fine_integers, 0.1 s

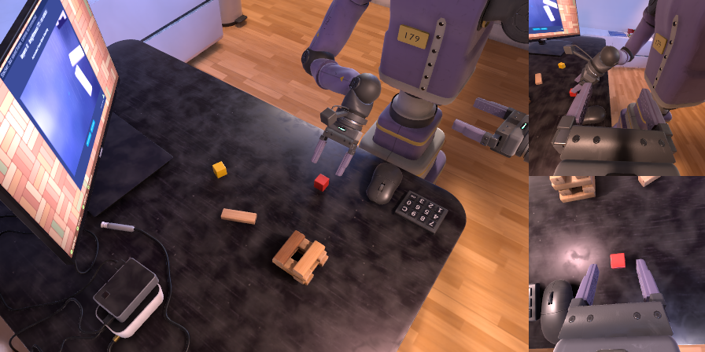R 360 -50 800, 71 0 -71, 0 -100 0, 54. L 241 160 967, -12 -99 -7, -99 12 -1, 68. Camera 861 208 1459, -46 -42 -78, -62 78 -5
36006,-4979,79972,29005,57,12003,5351,24099,15956,96739,11633,-13204,10934,6800

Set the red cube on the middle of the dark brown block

36990,-5031,77988,29005,54,11992,5351,24108,15934,96738,11637,-13217,10935,6800
